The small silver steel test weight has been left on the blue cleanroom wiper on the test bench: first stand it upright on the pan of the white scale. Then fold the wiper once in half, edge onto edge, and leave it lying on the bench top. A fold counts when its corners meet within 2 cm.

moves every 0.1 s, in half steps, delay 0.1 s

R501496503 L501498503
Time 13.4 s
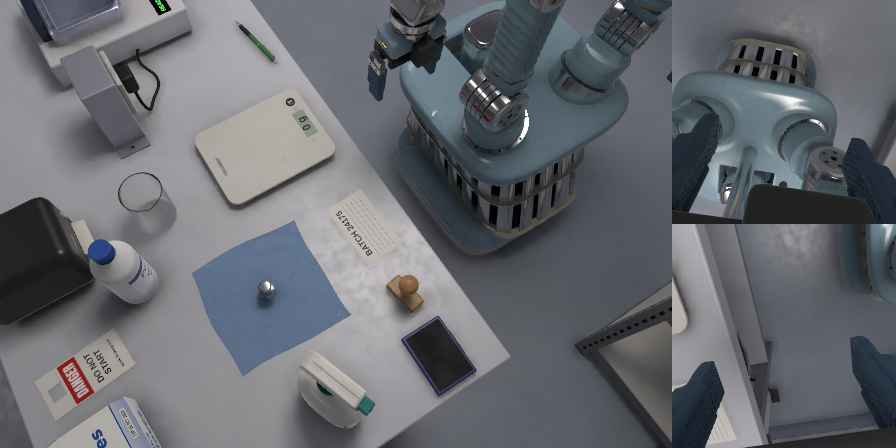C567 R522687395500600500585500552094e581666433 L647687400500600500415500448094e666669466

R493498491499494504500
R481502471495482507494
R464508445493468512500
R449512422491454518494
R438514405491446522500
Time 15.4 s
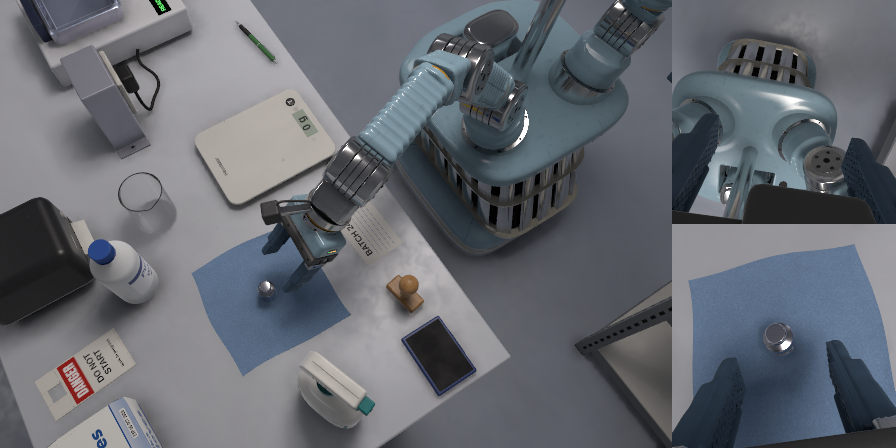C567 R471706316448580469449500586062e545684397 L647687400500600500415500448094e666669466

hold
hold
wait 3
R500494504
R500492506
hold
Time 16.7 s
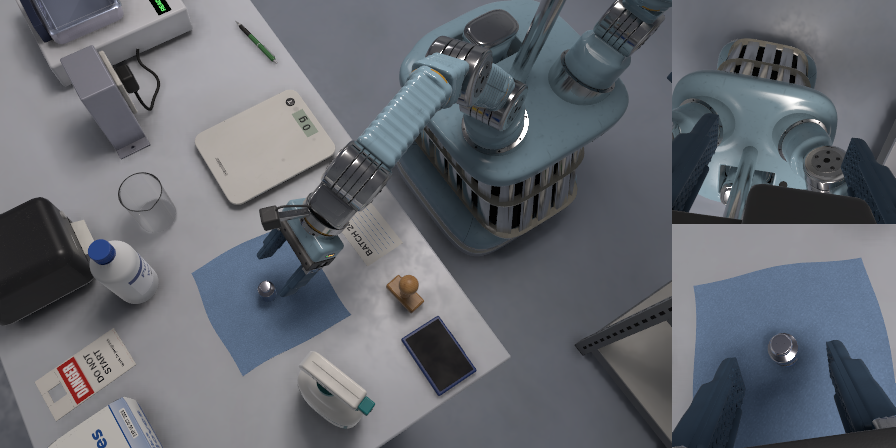C567 R470708316447579468448500585057e544684397 L647687400500600500415500448094e666668466

R480538486e485516488
R479532488500500500497e486520486
R480524490
R488512493
hold
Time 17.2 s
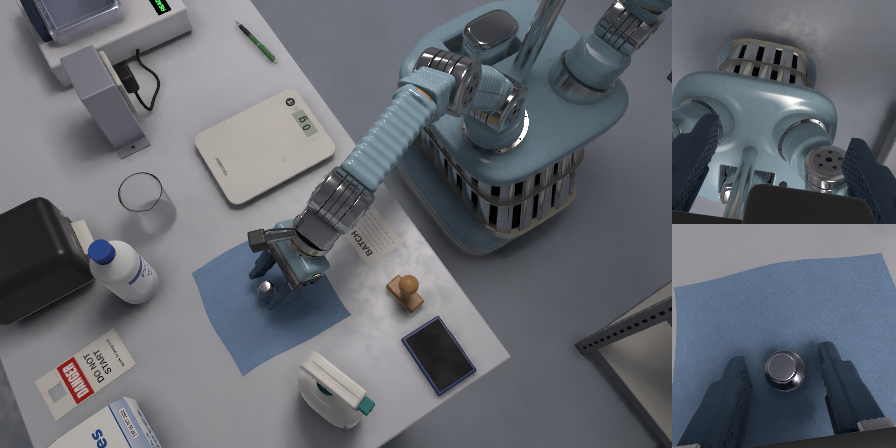C567 R464717312448579468448500585051e540688394 L647687400500600500415500448094e666668466

R501496503
R501496503498500499496
hold
R501496503500498500496
hold
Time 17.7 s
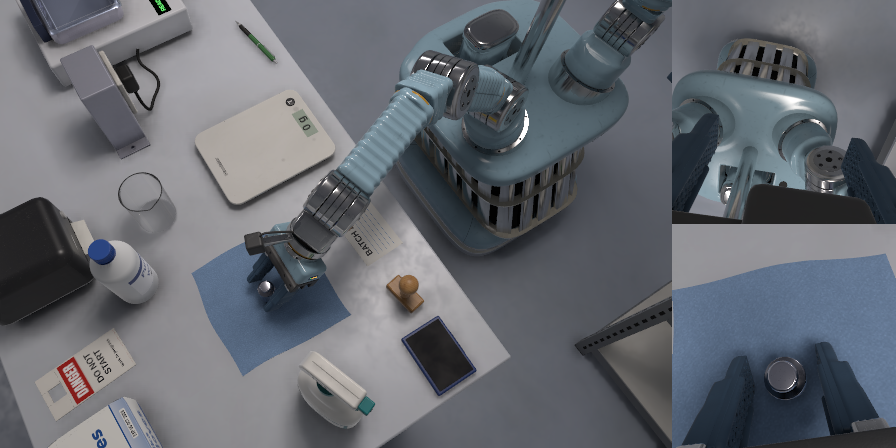C567 R464717312448579468448500585042e540688394 L647687400500600500415500448094e666668466

R501496503499500502496
hold
R501496503500500500496
hold
R501496503500500500496
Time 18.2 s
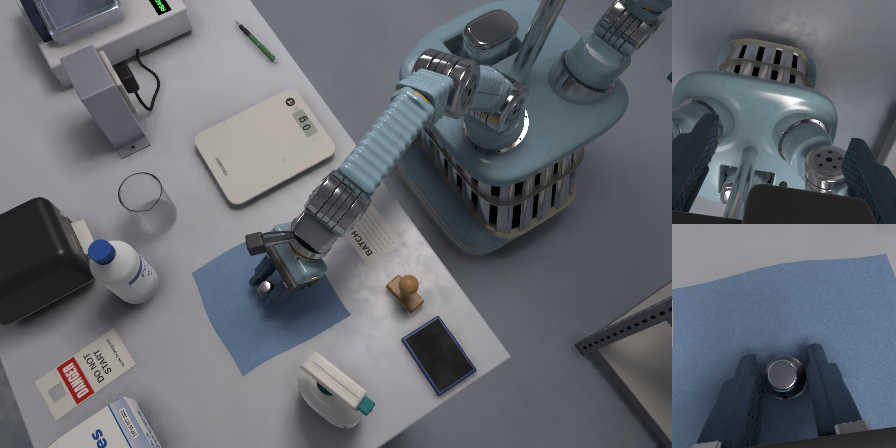C567 R464717312448579468448500585035e540688394 L647687400500600500415500448094e666668466

hold
R499496502500500500496
hold
R501494503500500500496
hold
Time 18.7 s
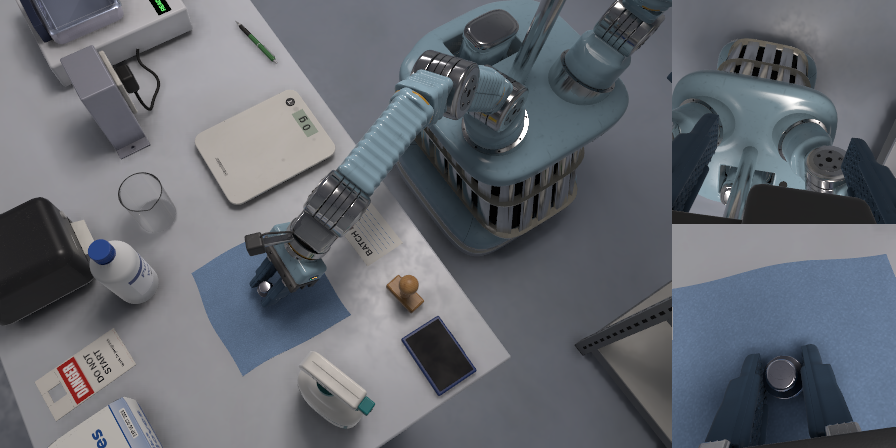C567 R464717312448579468448500585028e540688394 L647687400500600500415500448094e666668466

R501496503500500500496
hold
R501496503498500499505
hold
hold
hold
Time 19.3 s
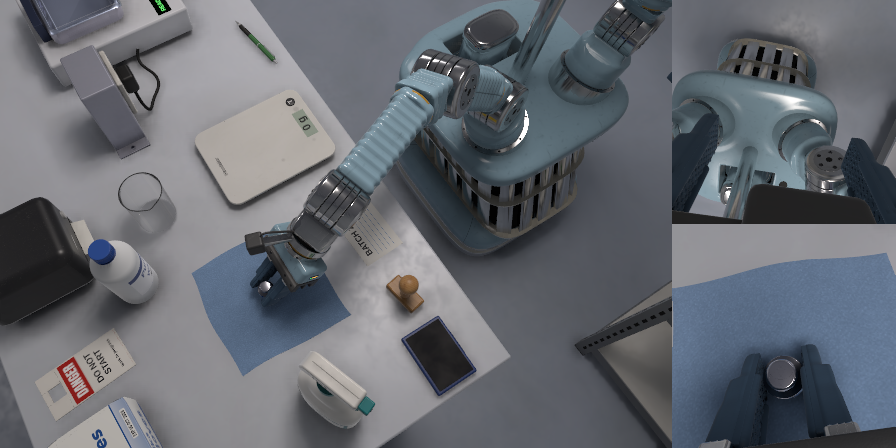C567 R464717312448579468448500585027e540688394 L647687400500600500415500448094e666668466

R501472509499500502500
R503448520
R503428542499504502500
R499430564500508500500
R492450591500512500500
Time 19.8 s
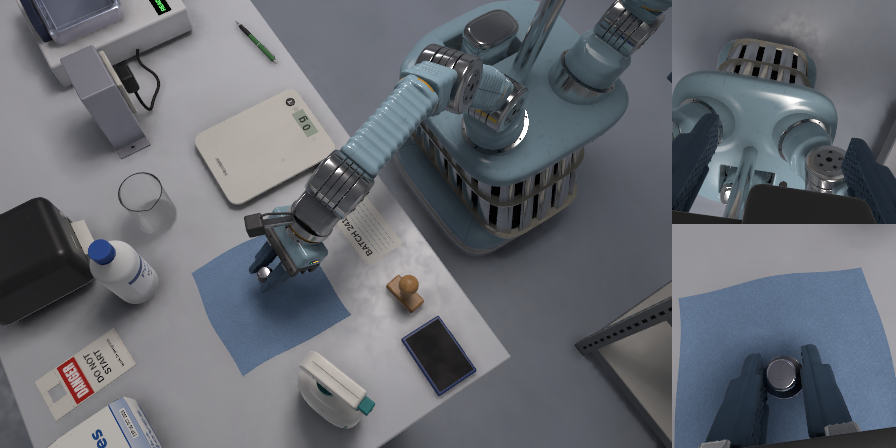C567 R464707319446578469450500586027e542685398 L647687400500600500415500448094e666668466

R486474613502516501500
R485488625500520500500
R484492627500522500500
R485494625501522498500
R483494625503520499500
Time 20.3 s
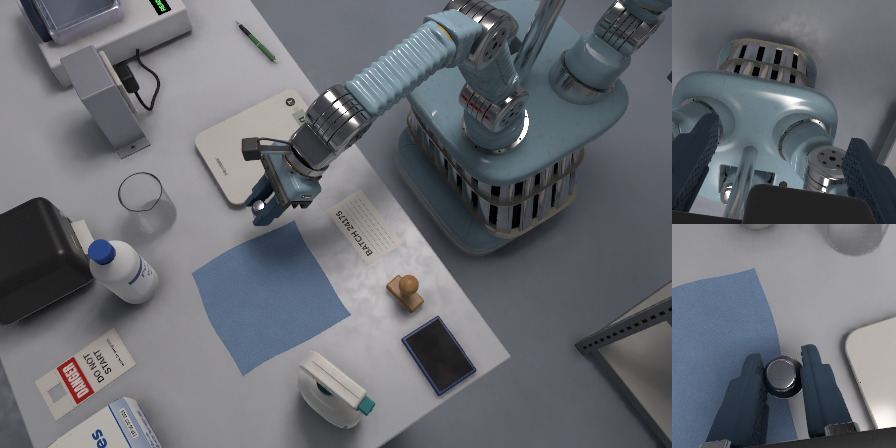C567 R461704348442578477464500593027e553674413 L647687400500600500415500448094e666669466

R483494626500520500500
R483496625500520500500
R485502614500518500500
R490514597503516499500
R493528568
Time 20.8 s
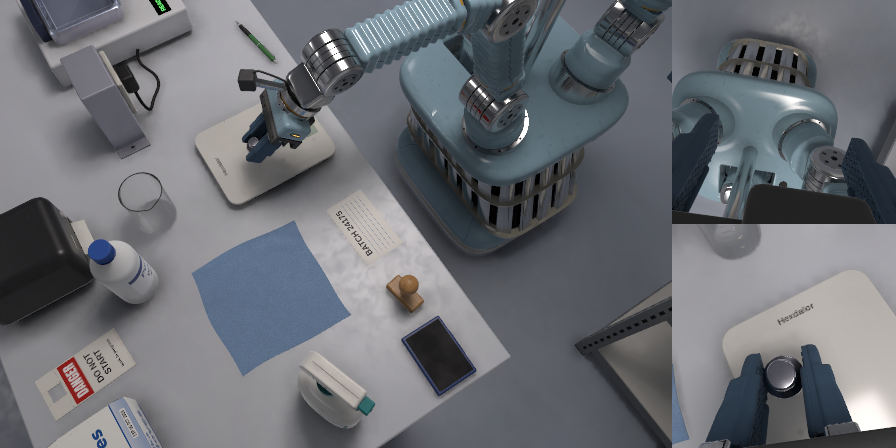C567 R458705376439578487479500598027e563669422 L647687400500600500415500448094e666669466

R495538539500506500500
R500534517
R502524507
hold
hold
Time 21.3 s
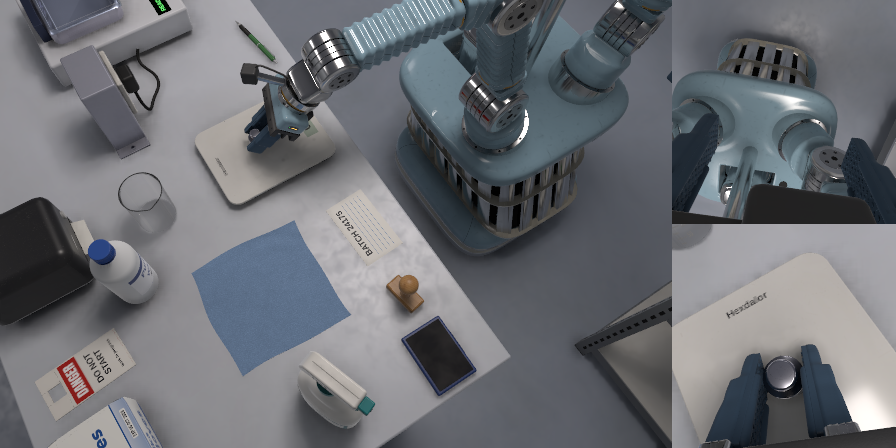C567 R457712381439578489482500598027e564669424 L647687400500600500415500448094e666669466

hold
hold
hold
R502496501
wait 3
R500500500
R500502500
hold
R501500503
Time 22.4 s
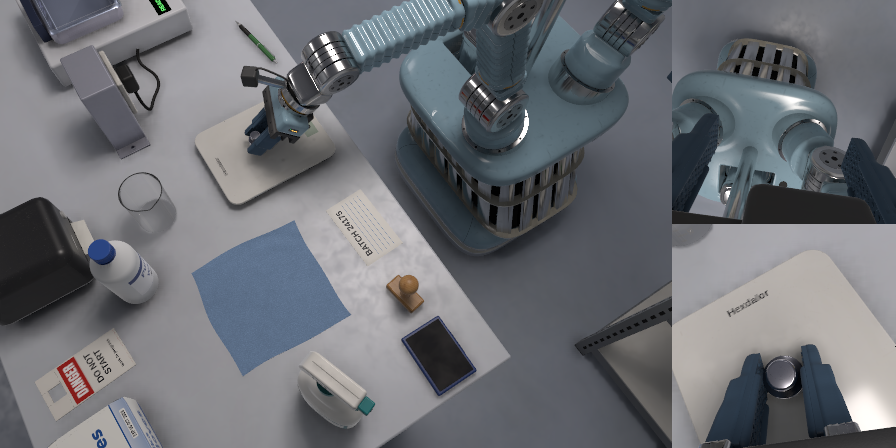C567 R457713381439578489482500598027e564669423 L647687400500600500415500448094e666668466

hold
hold
R501496503500500500500
hold
hold
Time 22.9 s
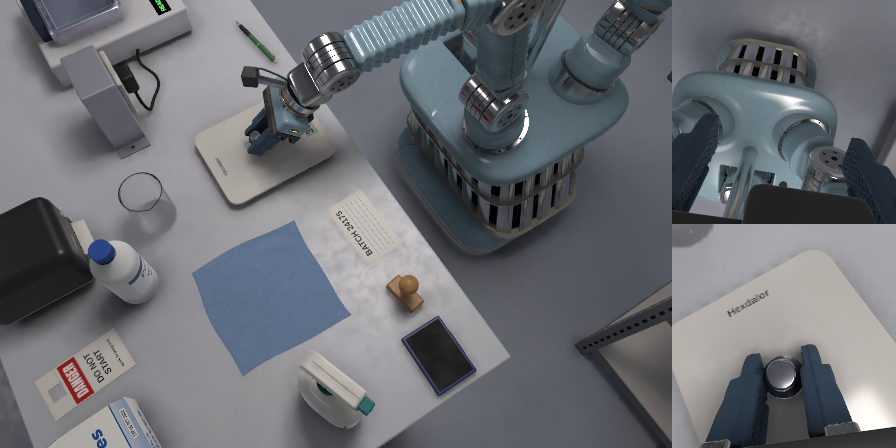C567 R457713381439578488481500598027e564669423 L647687400500600500415500448094e666669466

hold
R499496502500500500527
hold
hold
hold
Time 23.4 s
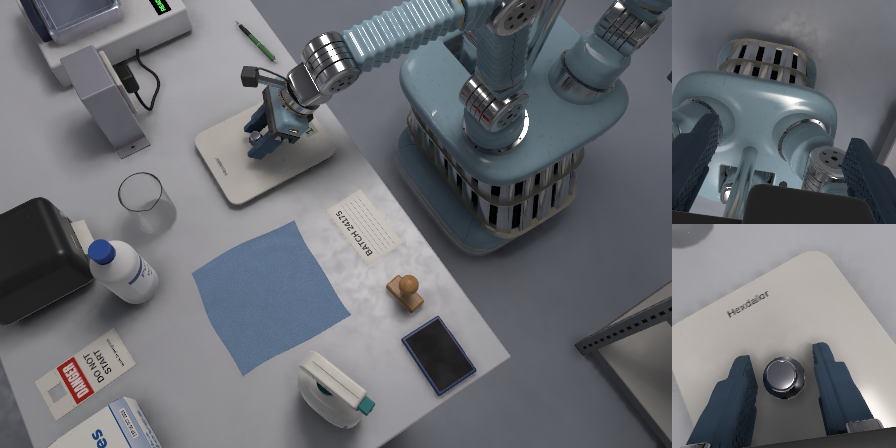C567 R457713381439578489481500598054e564669423 L647687400500600500415500448094e666669466

hold
R509482504
R521460506
R534436501500498500500
R545424490501496498494
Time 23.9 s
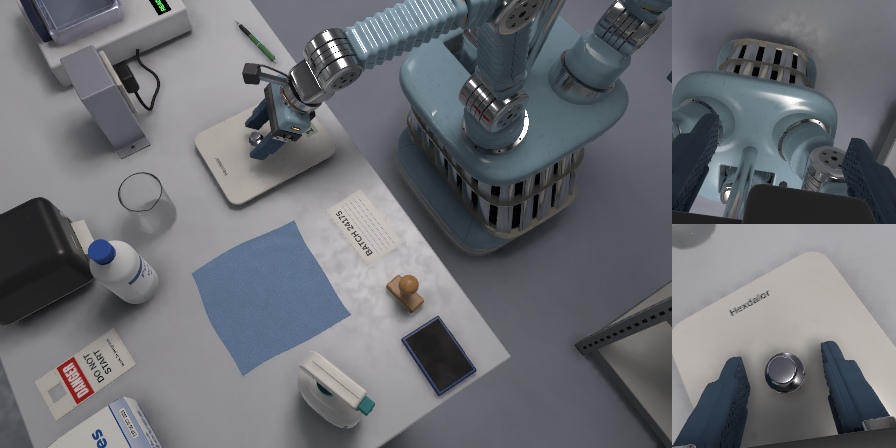C567 R460708381439578489481500598054e567668425 L647687400500600500415500448094e666669466

R552442454501492498500
R558472413501486496496
R559498383501482496500
R560508375500482496495
R560508375500482496500
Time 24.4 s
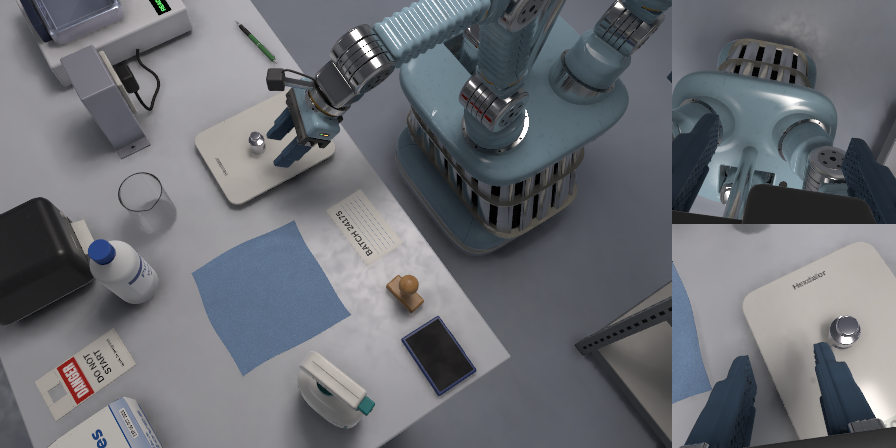C567 R472700363442580483472499596039e565669423 L647687400500600500415500448094e666669466

R560508373500482496496
R559508377501482496500
R561510378501480496495
R558510379501482496500
R557512383500484494497
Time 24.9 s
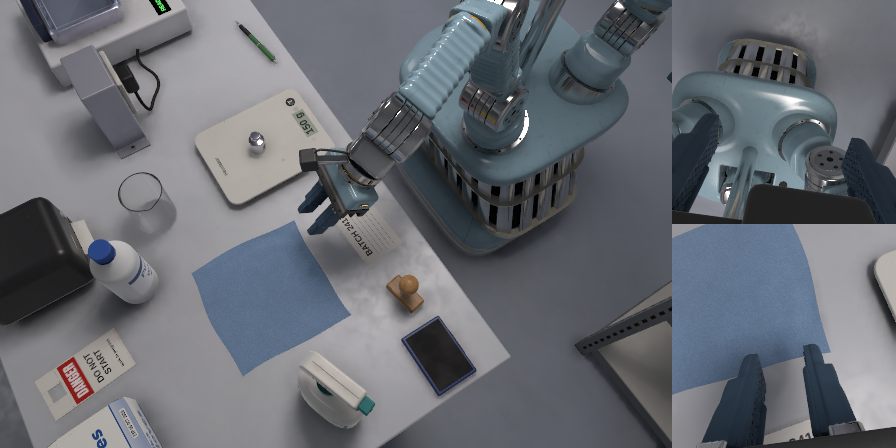C567 R487703331448582476457499590030e555674411 L647687400500600500415500448094e666668466

R554518396500488494500
R550526412502492494500
R542528433502496494500e476538441
R532524450502498494500
R517514472
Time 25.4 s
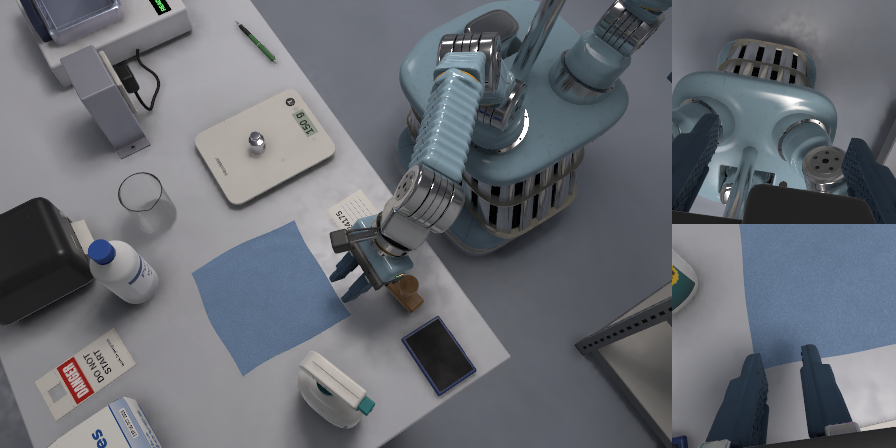C567 R499709308455585474451500587027e548683395 L647687400500600500415500448094e666669466

R509504488501498498497
hold
hold
hold
hold
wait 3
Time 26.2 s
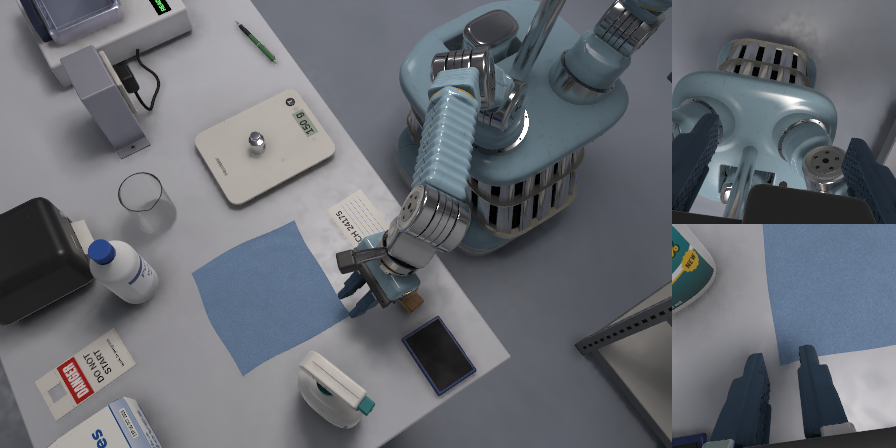C567 R500711306456586475450500587024e548684394 L647687400500600500415500448094e666669466

hold
R500494504
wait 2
R499498502
hold
R494500498
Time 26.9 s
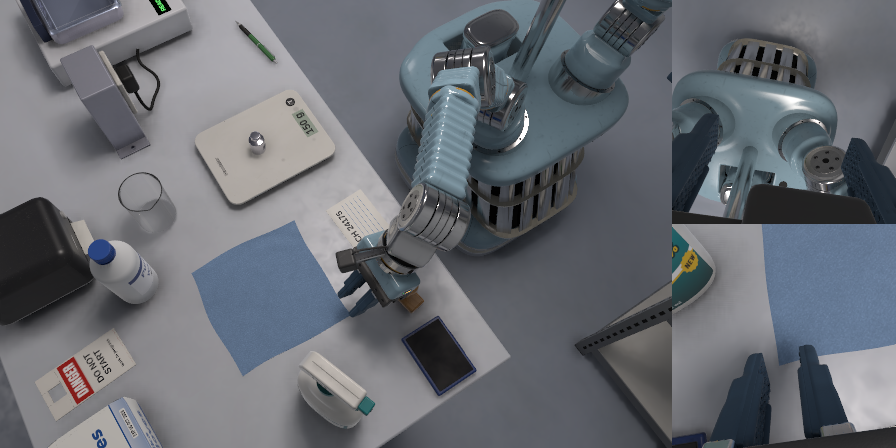C567 R500711306456586475450500587024e548684394 L647687400500600500415500448094e666669466

R485506490499502502500
R475514482
R471522480
R474524483
R484524492
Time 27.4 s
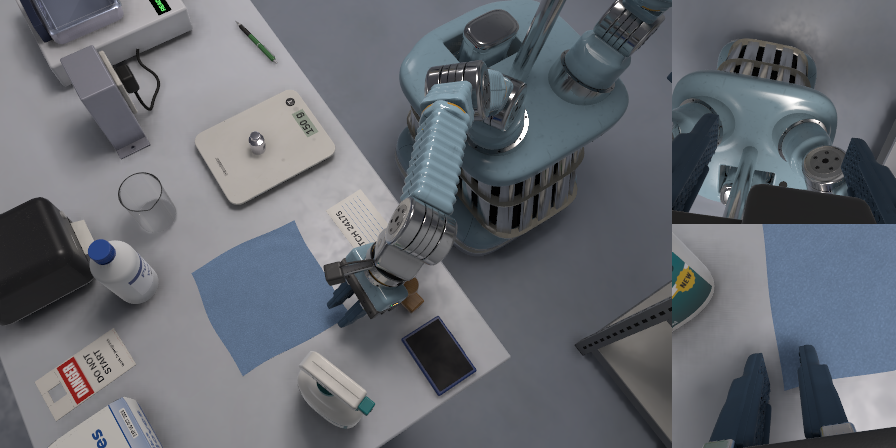C567 R494716302455586475451500587024e545689389 L647687400500600500415500448094e666669466

R496520499
hold
R501500503
hold
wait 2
R501498503
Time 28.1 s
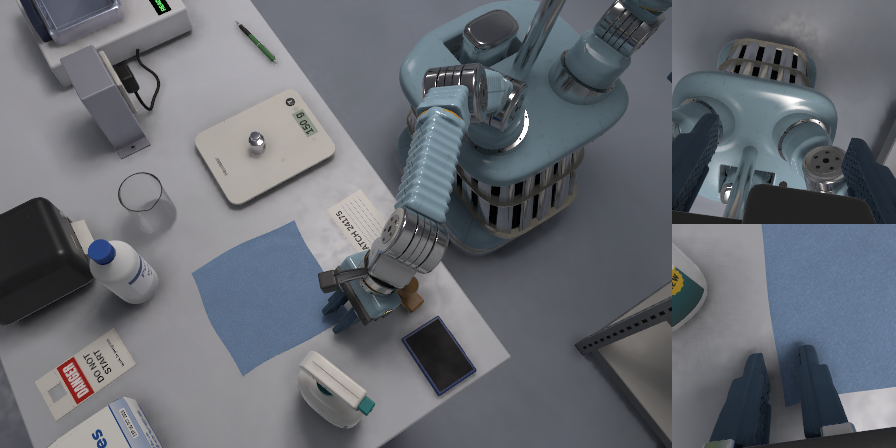C567 R494719301455586475451500587024e545689389 L647687400500600500415500448094e666669466

R501500503
R501502503
R499504502
R499504504
R497502507498500499495
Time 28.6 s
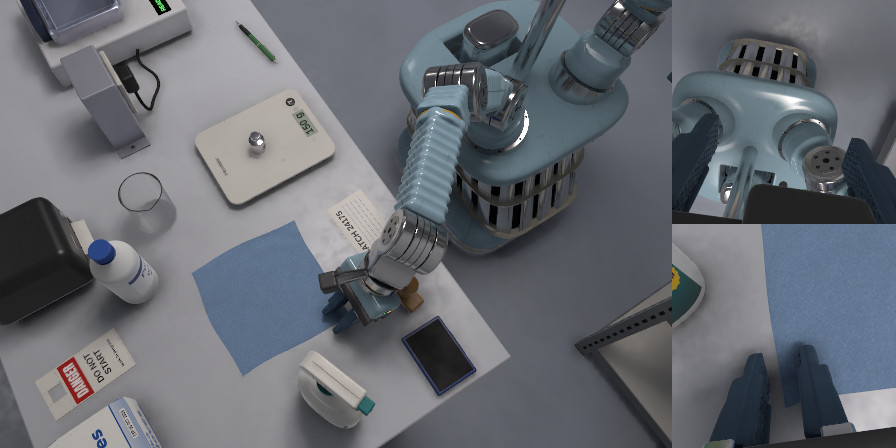C567 R493720301455586475451500587024e545688390 L647687400500600500415500448094e666669466

R496504511
R496504511500500500494
R494502509
R494502509500500500494
R494502509501500498494
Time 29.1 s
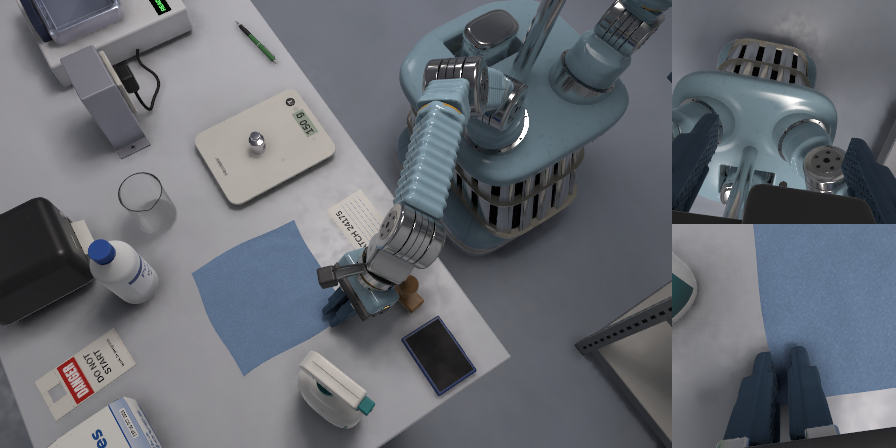C567 R492720303455585474451500587004e545687392 L647687400500600500415500448094e666669466

R497504507501500498495
hold
R500502504
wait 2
R489486511500496500500
R479466520497492501500
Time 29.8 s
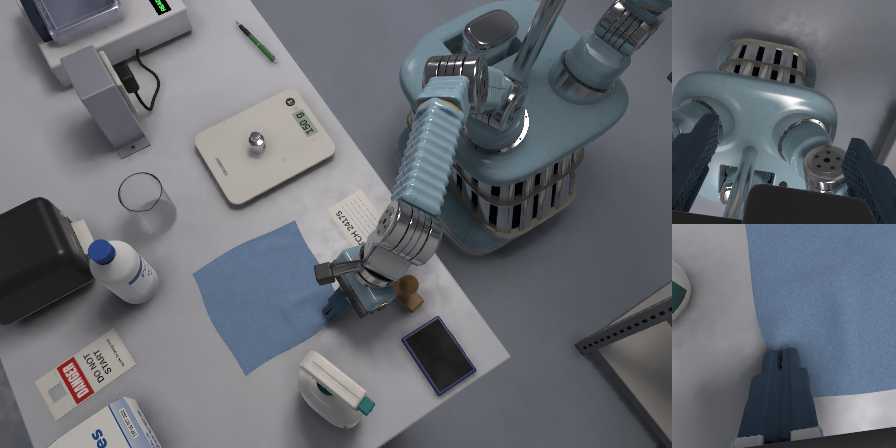C567 R492720304455585474450500587002e545686393 L647687400500600500415500448094e666669466

R465448529494488500500
R460440531492484499500
R450442534493484497500
R446450535493486497500
R440460537493488497500
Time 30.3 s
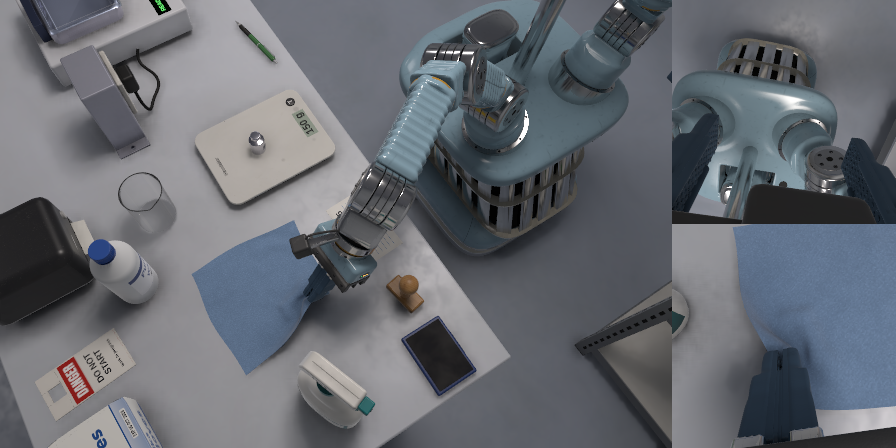C567 R482708311459584465441505581002e543685397 L647687400500600500415500448094e666669466

R436470542491492496500
R440486549491496494500
R448502557491502494500
R462518564494506493500
R477528570494510493500
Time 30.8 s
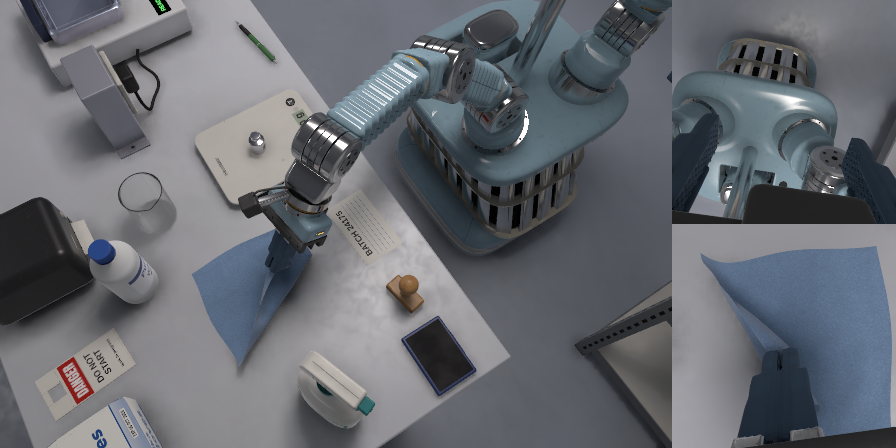C567 R468705322464583458438513578002e540684404 L647687400500600500415500448094e666669466

R496534571494514493500
R511536571494516493500
R522530560496516494500
R525524546498516493500
R518510526500510496500
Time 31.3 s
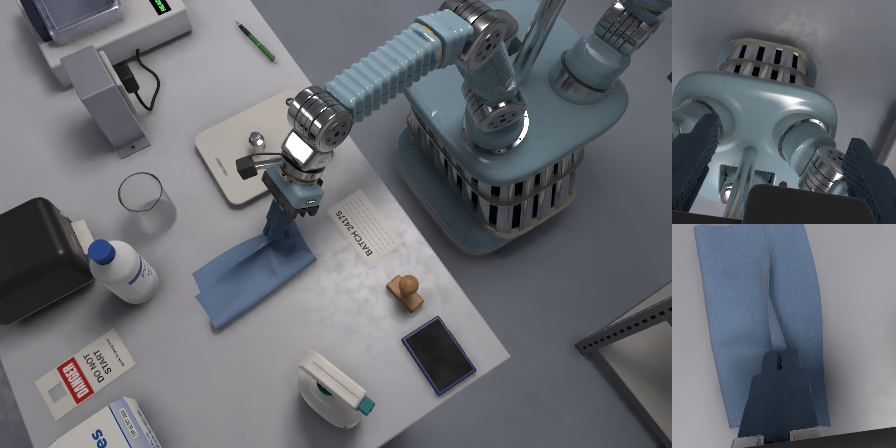C567 R469714338463583458449519584002e553674413 L647687400500600500415500448094e666669466

R508502512
hold
hold
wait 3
R502496501
hold
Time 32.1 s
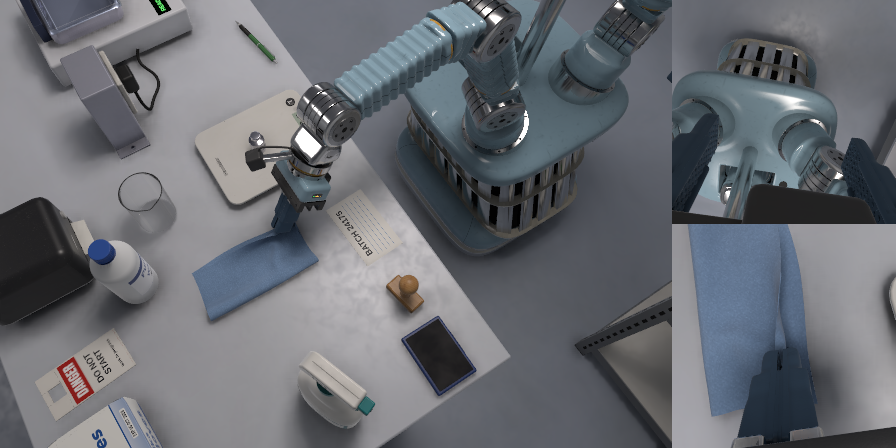C567 R471715340463584460452520585002e555673413 L647687400500600500415500448094e666669466

R502496501
hold
hold
R499502508505500504500
R497508514512500507500
R499514514516500508500
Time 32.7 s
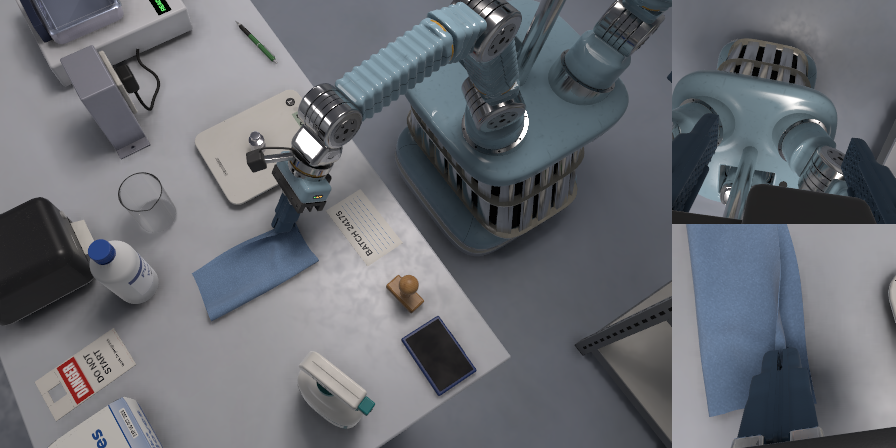C567 R471716341461584463451516586002e555673413 L647687400500600500415500448094e666669466

R499516513516500508500
hold
hold
hold
hold
R501498503500500500512
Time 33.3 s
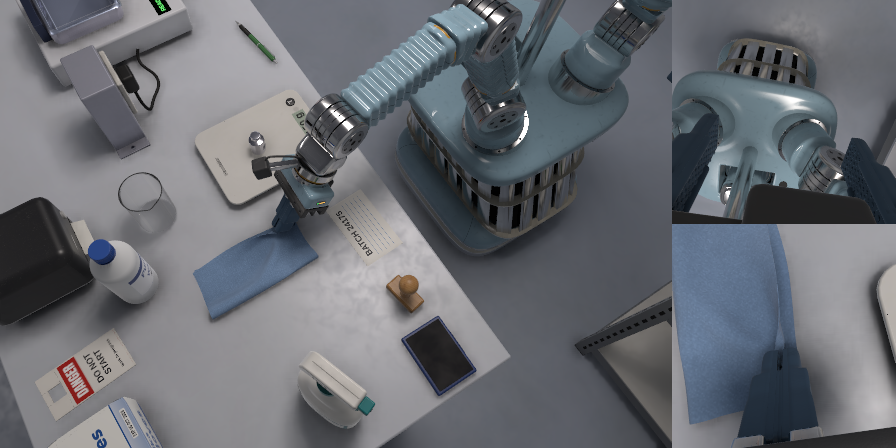C567 R470719342458585469451508587002e555673413 L647687400500600500415500448094e666669466

hold
hold
hold
R500496504
R498496516
R495496530
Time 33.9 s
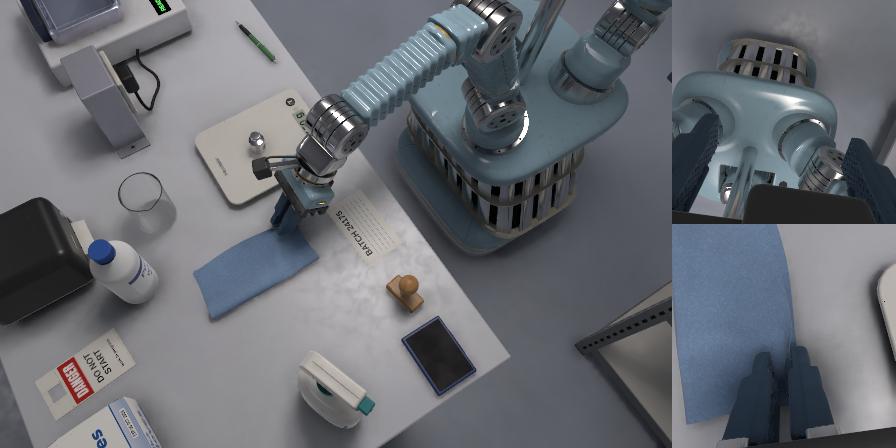C567 R471719342458585469451508587014e556673413 L647687400500600500415500448094e666669466

R493492540500500500503
R495482541501500503514
R502460533503500503500
R514434520502500505522
R523416511503500508500
